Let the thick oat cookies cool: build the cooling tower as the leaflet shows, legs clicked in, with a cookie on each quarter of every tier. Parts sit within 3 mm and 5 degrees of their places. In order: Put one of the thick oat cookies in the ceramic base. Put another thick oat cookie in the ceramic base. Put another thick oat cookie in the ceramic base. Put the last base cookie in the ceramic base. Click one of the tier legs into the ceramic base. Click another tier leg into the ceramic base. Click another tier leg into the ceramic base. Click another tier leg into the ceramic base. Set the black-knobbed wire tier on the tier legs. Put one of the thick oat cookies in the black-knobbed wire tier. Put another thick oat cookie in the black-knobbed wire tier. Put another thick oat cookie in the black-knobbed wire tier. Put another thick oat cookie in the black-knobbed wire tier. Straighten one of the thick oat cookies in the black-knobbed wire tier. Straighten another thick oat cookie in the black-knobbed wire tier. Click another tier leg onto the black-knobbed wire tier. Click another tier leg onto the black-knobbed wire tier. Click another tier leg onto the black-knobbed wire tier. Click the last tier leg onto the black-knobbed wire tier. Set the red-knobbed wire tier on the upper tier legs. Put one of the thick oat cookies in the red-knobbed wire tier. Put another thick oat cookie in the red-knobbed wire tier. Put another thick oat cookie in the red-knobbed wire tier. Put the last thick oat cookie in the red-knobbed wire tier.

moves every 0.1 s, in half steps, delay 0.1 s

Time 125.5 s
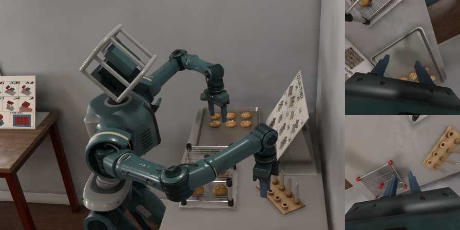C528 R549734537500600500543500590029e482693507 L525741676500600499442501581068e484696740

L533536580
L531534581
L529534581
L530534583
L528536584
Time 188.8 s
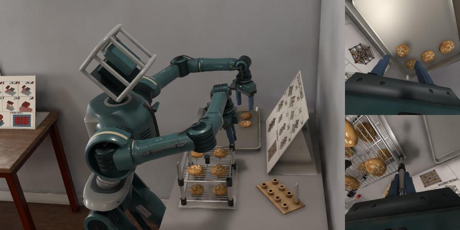C528 R535741627515599493543500590014e503690560 L558751712500600500442500581067e488702738

hold
R500500500500500500515
R500500500500500500514
hold
hold
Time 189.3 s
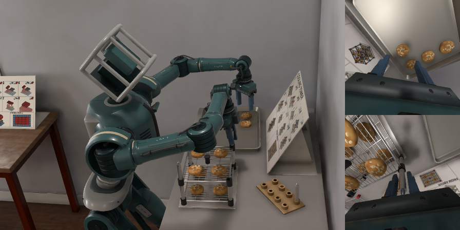C528 R535741627515599493543500590028e503690560 L558751712500600499442501581067e488702738

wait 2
R498502501
hold
R498484499
R498460499
R499440498
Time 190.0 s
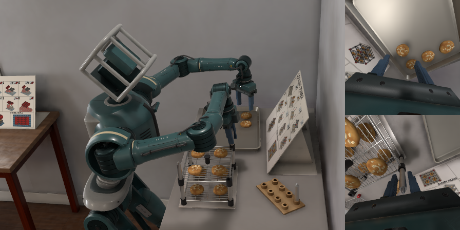C528 R534737627515599493543500590028e503688560 L558751712500600500442500581067e488702738

R505434495
R519444478
R536462457
R549490444
R554514438
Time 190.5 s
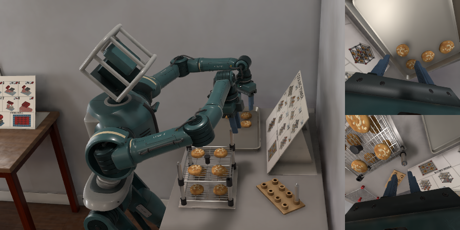C528 R541725619515599493543500590028e501682556 L558751712500600499442501581067e488702738

R557524433
R555522432499500498500
R555520432
R557520431
R558522431
